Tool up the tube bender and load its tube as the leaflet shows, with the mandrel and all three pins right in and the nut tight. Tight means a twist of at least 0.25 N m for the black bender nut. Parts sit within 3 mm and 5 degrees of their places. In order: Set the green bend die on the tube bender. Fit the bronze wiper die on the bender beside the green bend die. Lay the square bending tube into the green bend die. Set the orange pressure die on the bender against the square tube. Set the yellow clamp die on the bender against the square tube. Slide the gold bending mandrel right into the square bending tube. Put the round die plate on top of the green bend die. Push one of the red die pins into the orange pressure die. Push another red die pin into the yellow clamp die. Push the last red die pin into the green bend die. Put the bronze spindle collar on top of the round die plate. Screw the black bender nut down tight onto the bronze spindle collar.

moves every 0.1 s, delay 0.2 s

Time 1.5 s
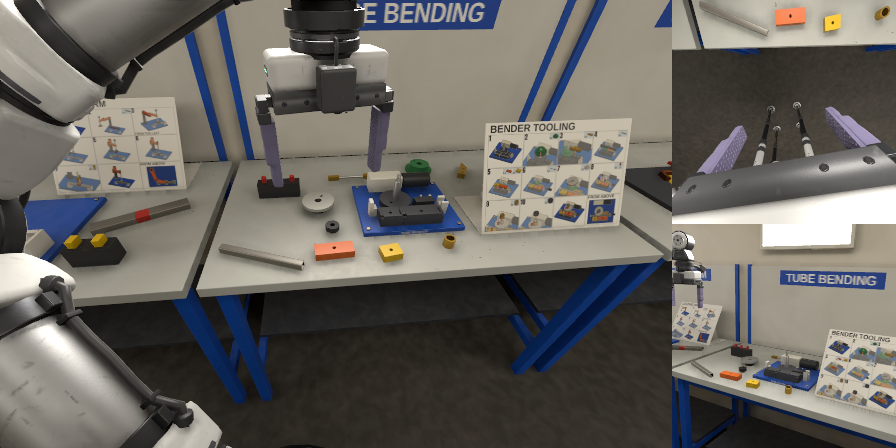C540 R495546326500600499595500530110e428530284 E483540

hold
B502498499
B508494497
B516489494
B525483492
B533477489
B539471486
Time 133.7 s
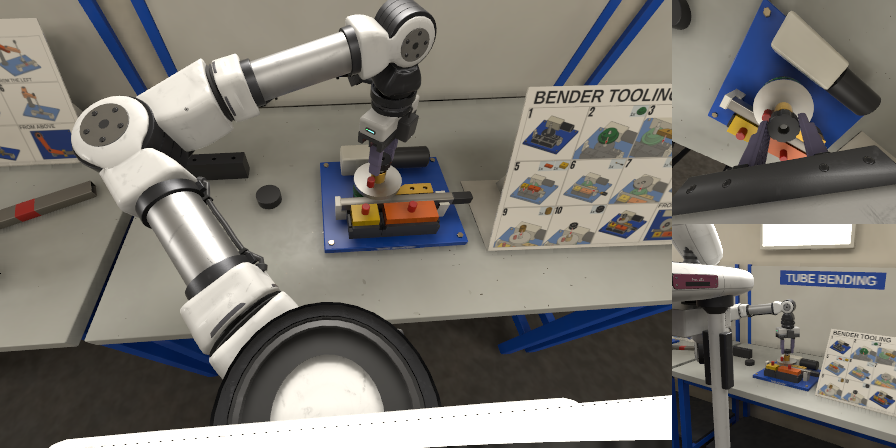C556 R519602351502600500569499572039e437558316 E496556

R497500503501558501500
R498500503501558500500e500494498
R498500503501558500500
R498500503501556500500e502504502
R499500503501546500500
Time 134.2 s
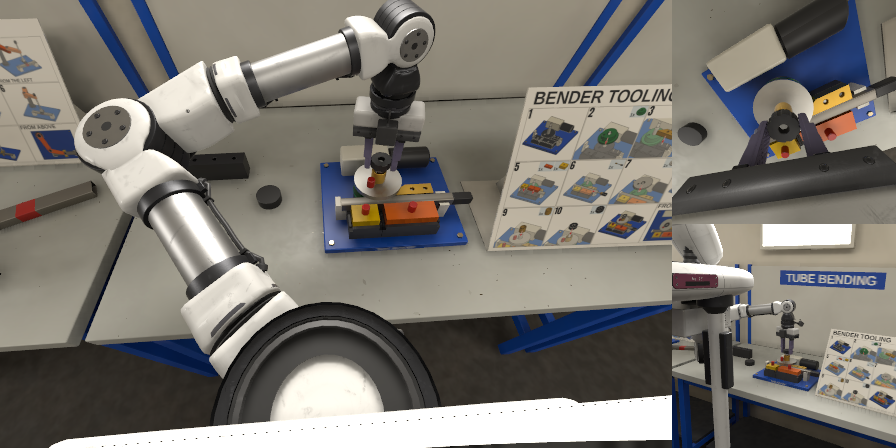C556 R519602351501600499596499473039e437559316 E496556

R499500503501533500500
R499500502501518500500
hold
R500500502
hold
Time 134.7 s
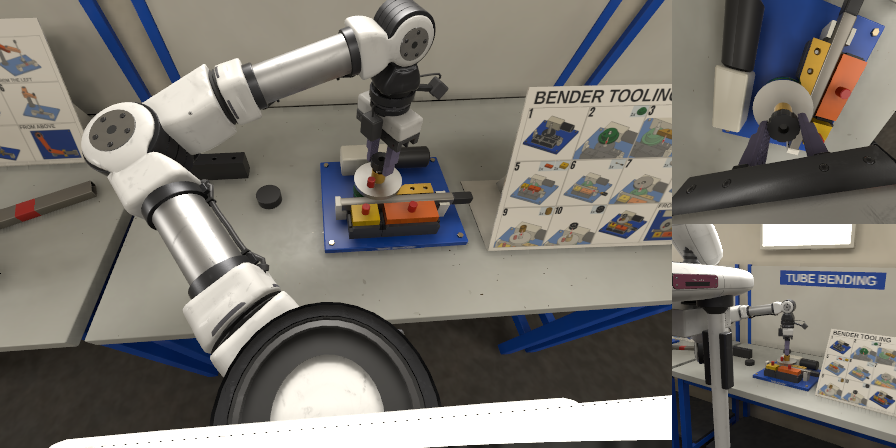C556 R519602351500600498554498416039e437562317 E496556

R500500502501500500511
hold
hold
hold
R500500500500497500500
R500500500500485500500
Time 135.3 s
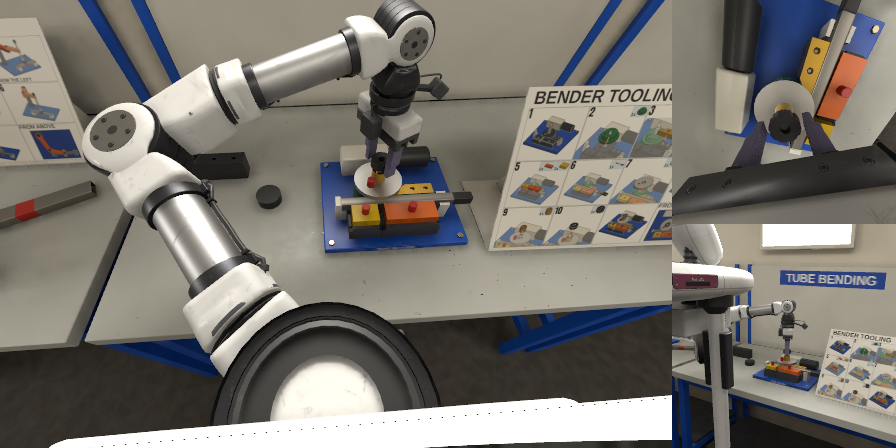C556 R519602352500600499553499415050e437562317 E496556

R500500500500471500500
R500500500500457500500
R500500500500448500500
R500500500500443500500
R500500501501441499500
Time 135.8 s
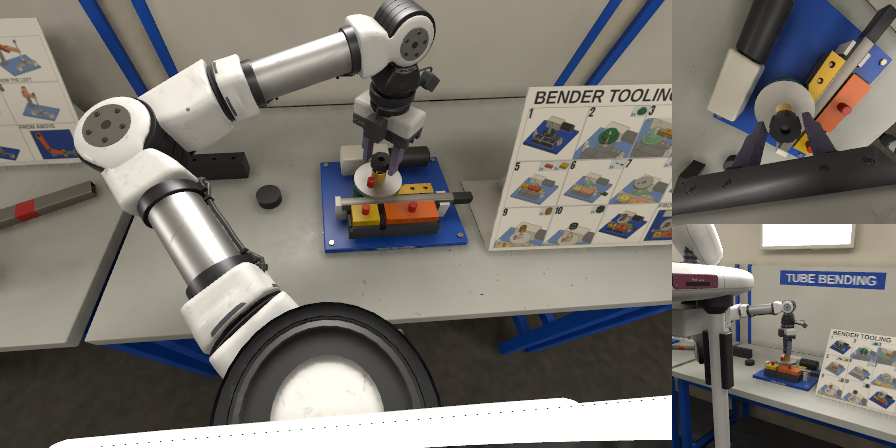C556 R519602352501600499581499442050e437559316 E496556

R500500501501441499500
R500499500500441499500e501478492
R500500500500441499500
R500500500500441500500e500492497
R500500500500441500500e500497499
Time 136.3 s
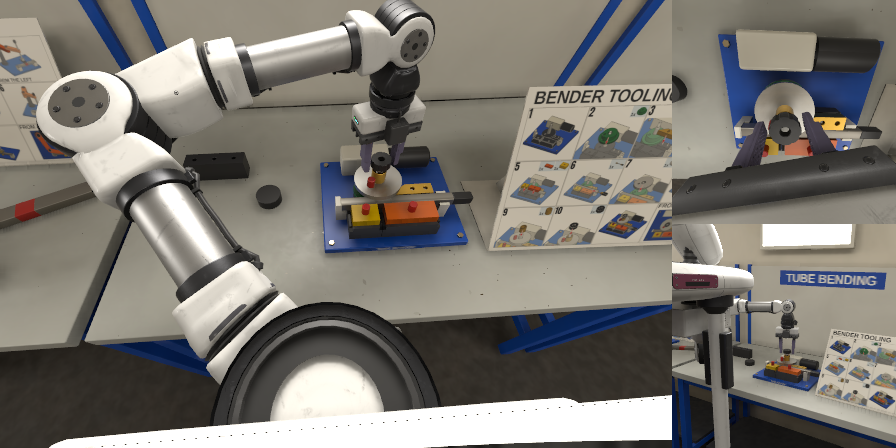C556 R519603352501600500590499543050e437549313 E496556

R500500500500441499500e500500500
R499499500501441500500e500499500
R500500500501441500500e500504502
R500500500500441500500e501501501
R500500500500441499500e501497499
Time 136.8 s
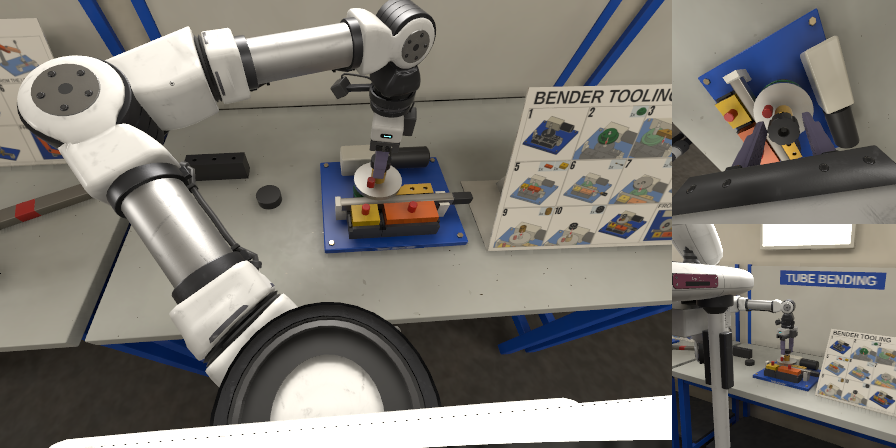C556 R518603352500600501504499600050e437546312 E496556

R500500500500441499500e501500501
R500500500500441500500
R500500500500441500500e501502502
R500499500501442500500
R500501500500442499500e499504501
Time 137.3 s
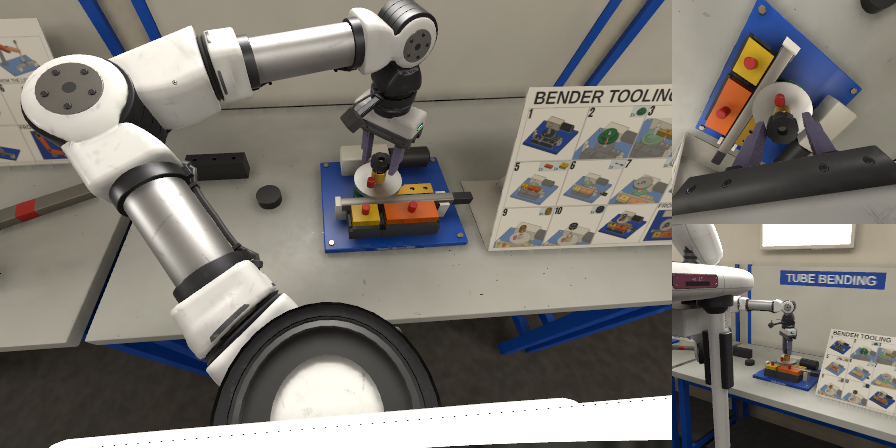C556 R518603352499600500414499551050e438545312 E496556

R500500500500441499500e500501500
R500500499500441500500e499504501
R500500500500444500500e500502501
R501500500500454500500
R500500500500466500476
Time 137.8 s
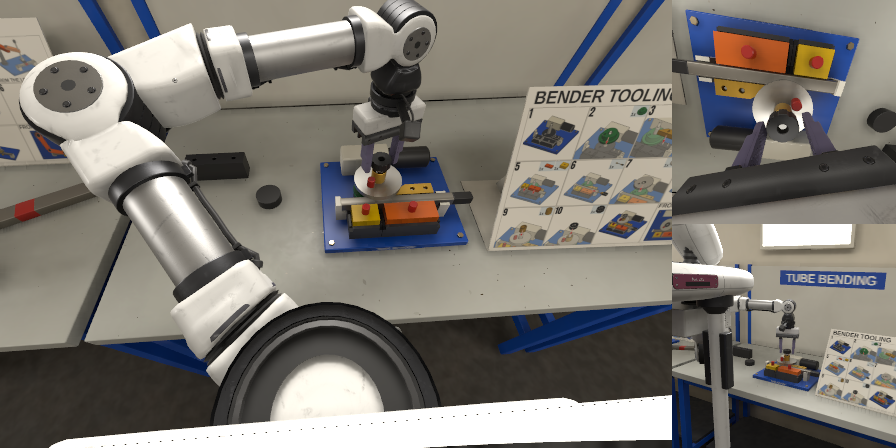C556 R518602352499600499414499448050e438546312 E496556

R500500500500482500500
R500500500500494500500
R500500500
hold
hold
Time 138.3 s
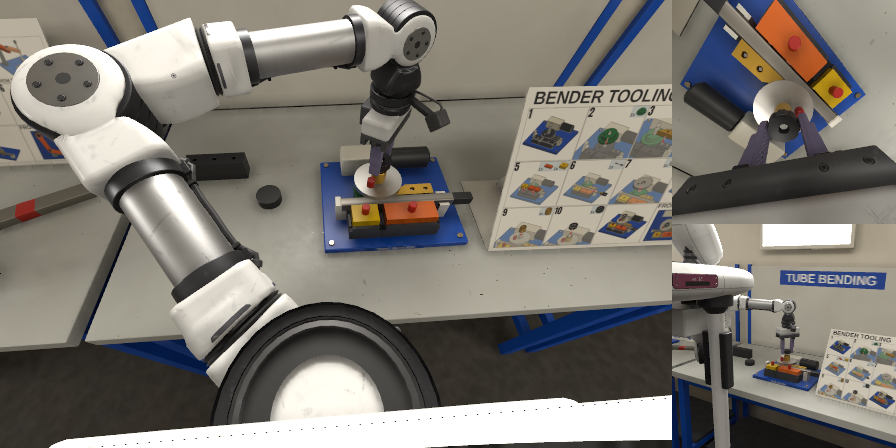C556 R519603352500600499451499413039e439544312 E496556

R500500500500502500500
R500500500500514500500
R500500500500529500500
R500500500500543500500e498517506
R500500500500552500500
R499500500500557500500
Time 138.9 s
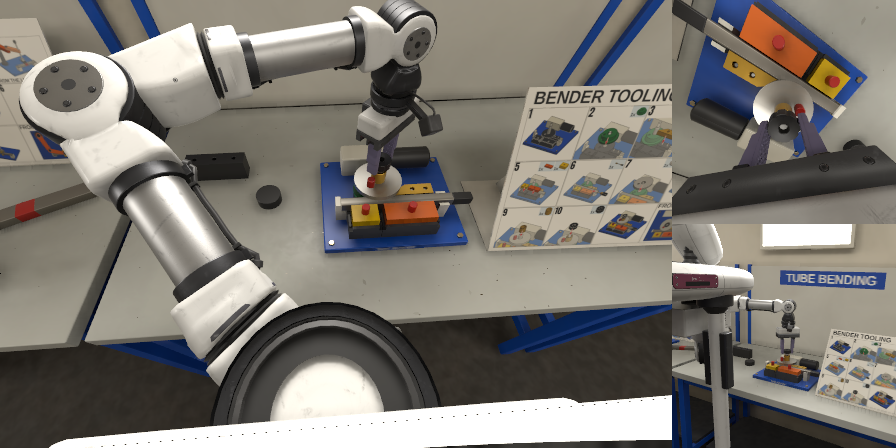C556 R519603352500600499429499430039e438546312 E496556

R499500500500559501500
R499500499500559501500e499520506
R498500499500559501500
R498500500500559501500e499502500
R498500500500559501500
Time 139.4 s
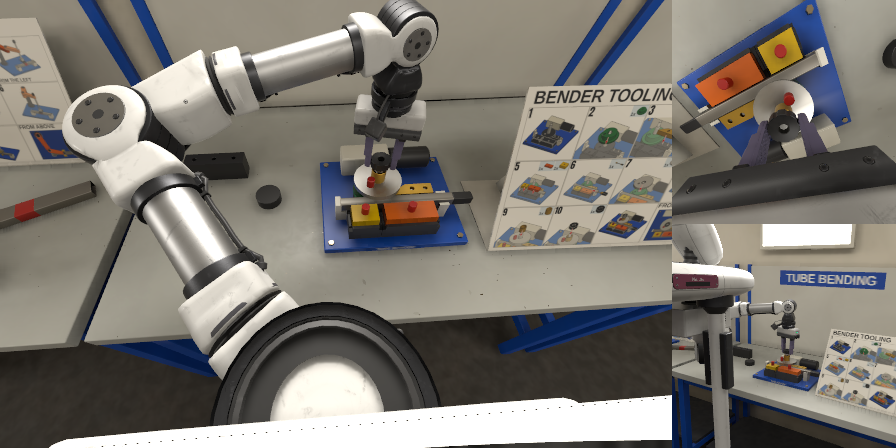C556 R519602352500600500404500527039e437555316 E496556

R497500500500559501500e498502499
R497500500500559501500e498496497
R497500500501558501500
R496500501501558501500
R496500501501559501500e499498498
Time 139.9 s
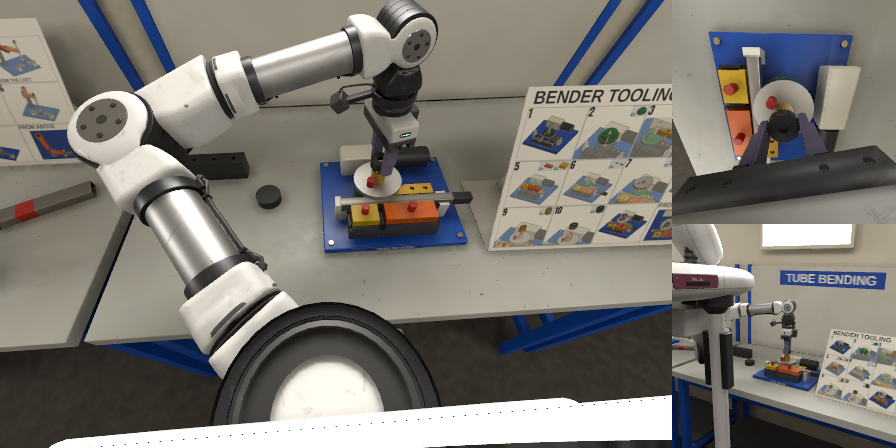C556 R519603352501600500479500598039e437557316 E496556

R496500502501559501500e498496497
R497500502501558501500e499503500
R497500502501558501500e499496498
R497500503501558501500
R497500503501559501500e499502500
